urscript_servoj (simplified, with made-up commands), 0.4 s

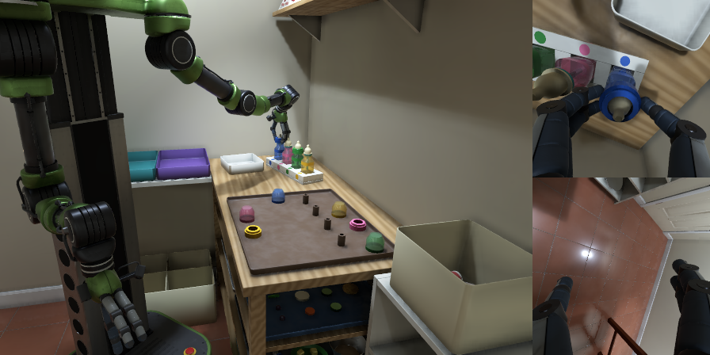R joints 14 -11 117 0 -103 0, 471 -320 829, 66 -17 -73, 71 -18 68, 126, tips 0 -75 146, 12 74 147, -12 74 147. L joints 84 53 43 -39 -86 -104, 83 912 943, 0 1 -100, -94 34 0, 46, tips 0 32 145, 12 -31 146, -12 -32 147. Torso joints 618. Base. Camera 994 -642 1350, -51 80 -32, 84 54 0
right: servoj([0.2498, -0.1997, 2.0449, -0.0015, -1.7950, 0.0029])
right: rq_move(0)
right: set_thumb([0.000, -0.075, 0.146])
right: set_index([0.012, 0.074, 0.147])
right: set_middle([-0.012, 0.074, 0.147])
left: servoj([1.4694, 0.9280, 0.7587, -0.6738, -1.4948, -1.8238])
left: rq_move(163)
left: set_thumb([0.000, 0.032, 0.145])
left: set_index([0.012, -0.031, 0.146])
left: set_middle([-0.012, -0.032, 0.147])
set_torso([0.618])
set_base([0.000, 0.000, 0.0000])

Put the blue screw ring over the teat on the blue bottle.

right: servoj([0.2486, -0.1997, 2.0456, -0.0020, -1.7955, 0.0038])
left: servoj([1.4654, 0.9333, 0.7458, -0.6772, -1.4919, -1.8154])
left: rq_move(193)
left: set_thumb([0.000, 0.020, 0.143])
left: set_index([0.012, -0.021, 0.145])
left: set_middle([-0.012, -0.021, 0.145])
set_base([0.000, 0.000, -0.0005])
